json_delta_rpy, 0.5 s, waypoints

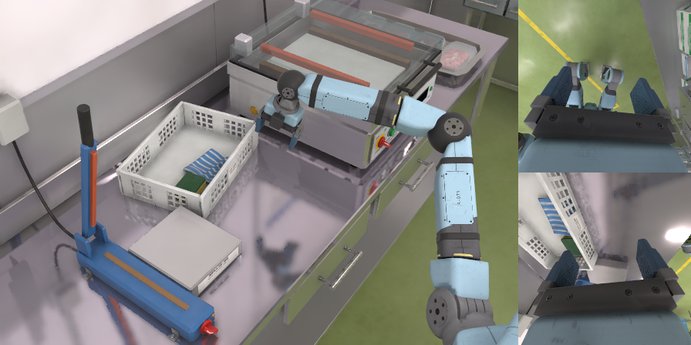R 365 -846 1072, 18 -13 -98, -79 57 -22, 94. L 575 -14 961, 0 0 -100, 0 -100 0, 94. Camera 609 420 2071, -11 -74 -66, -99 15 1

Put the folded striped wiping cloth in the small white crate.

{"right": {"position": {"x": -15.3, "y": 14.7, "z": 0.7}, "rotation": {"roll": 0.7, "pitch": 0.7, "yaw": 0.0}}, "left": {"position": {"x": 0.1, "y": 0.0, "z": 0.0}}}
